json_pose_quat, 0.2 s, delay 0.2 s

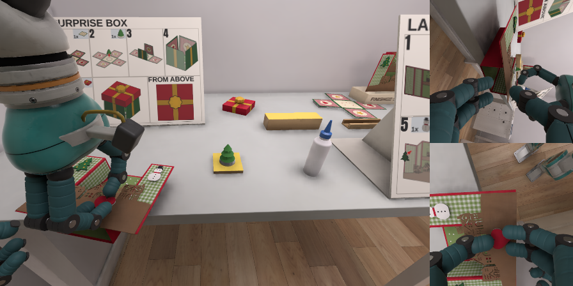R 387 35 56, -1 1 -100, -83 56 1, 11, tips 0 -17 130, 12 9 130, -12 12 131. L 382 140 48, 36 -90 -26, 10 -25 96, 20, tips 0 19 146, 12 -18 146, -12 -18 147. Base. Head -24 34. Camera 189 -36 257, 76 -34 -56, -41 -91 0
{"right": {"position": [0.387, 0.035, 0.056], "rotation": [0.002, 0.469, -0.883, -0.004], "gripper": 0.011, "thumb": [0.000, -0.017, 0.130], "index": [0.012, 0.009, 0.130], "middle": [-0.012, 0.012, 0.131]}, "left": {"position": [0.382, 0.140, 0.048], "rotation": [0.595, 0.781, 0.150, 0.115], "gripper": 0.020, "thumb": [0.000, 0.019, 0.146], "index": [0.012, -0.018, 0.146], "middle": [-0.012, -0.018, 0.147]}, "base": [0.000, 0.000, 0.000], "head": [-0.419, 0.595]}

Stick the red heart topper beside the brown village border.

{"right": {"position": [0.386, 0.036, 0.050], "rotation": [0.001, 0.469, -0.883, -0.005], "gripper": 0.000, "thumb": [0.000, -0.015, 0.128], "index": [0.012, 0.008, 0.129], "middle": [-0.012, 0.009, 0.130]}}
